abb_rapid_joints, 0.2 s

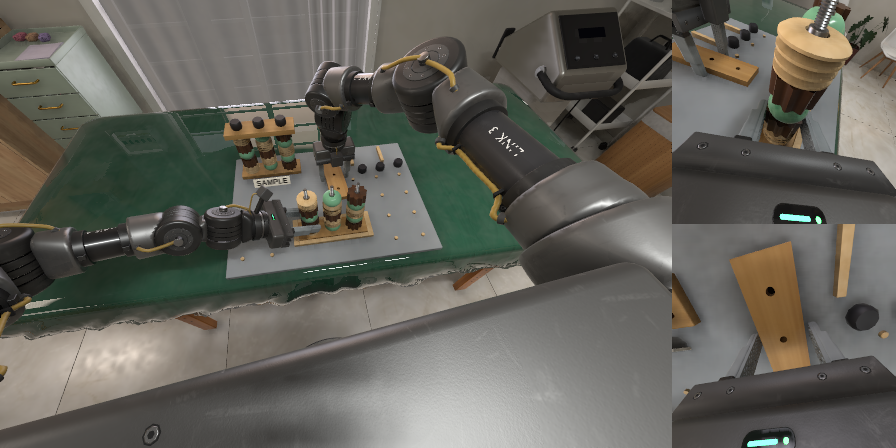R joints 91 3 -122 50 -65 21 -37, 650 -142 26, 0 0 -100, -1 -100 0, 66. L joints 66 32 -101 108 -7 -6 -117, 471 -39 68, 16 -90 -41, -99 -17 0, 45. Torso joints 680. Camera 117 -16 597, 52 -13 -84, -24 -97 0
T_ROB_R: MoveAbsJ [90.8,2.6,-122.4,50.3,-64.6,20.6,-37.4], vmax, fine, tool0;
T_ROB_R: g_MoveTo 65.7;
T_ROB_L: MoveAbsJ [66.1,31.7,-101.3,108.0,-7.4,-5.8,-116.5], vmax, fine, tool0;
T_ROB_L: g_MoveTo 44.6;
Set_torso [680.0];

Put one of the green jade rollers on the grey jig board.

T_ROB_R: MoveAbsJ [91.2,2.7,-122.4,50.7,-64.8,20.7,-37.7], vmax, fine, tool0;
T_ROB_R: g_MoveTo 65.8;
T_ROB_L: MoveAbsJ [66.1,31.5,-101.4,107.7,-7.6,-5.9,-116.5], vmax, fine, tool0;
T_ROB_L: g_MoveTo 34.7;
